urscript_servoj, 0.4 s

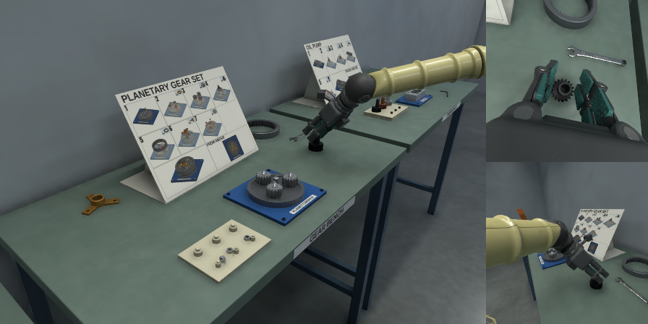R joints 127 68 47 113 62 57 67, 793 -457 63, 62 -14 -77, -22 -97 0, 42. Torso joints 537. Base. Camera 292 634 530, 53 -72 -44, -81 -59 0
servoj([2.2152, 1.1805, 0.8251, 1.9725, 1.0889, 0.9977, 1.1700])
rq_move(160)
set_torso([0.537])
set_base([0.000, 0.000, 0.0000])

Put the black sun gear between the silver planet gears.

servoj([2.2142, 1.1874, 0.8242, 1.9782, 1.0719, 0.9878, 1.1703])
rq_move(251)
set_base([0.000, 0.000, 0.0005])
